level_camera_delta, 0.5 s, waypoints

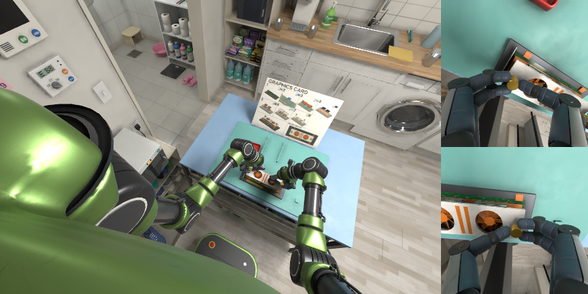R 299 873 321, 1 100 -1, 96 -1 -29, 8, tips 0 -13 129, 12 12 130, -12 13 131. L 156 874 397, -1 100 0, 100 1 -4, 8, tips 0 13 129, 12 -14 130, -12 -11 129. Base. Camera 948, 0 85 53, 100 0 0

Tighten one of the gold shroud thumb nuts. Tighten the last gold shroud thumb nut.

R502499502501635499492t500505497i500496499m500495498 L499499497499635499492t500495498i500504498m500503498 B500500500
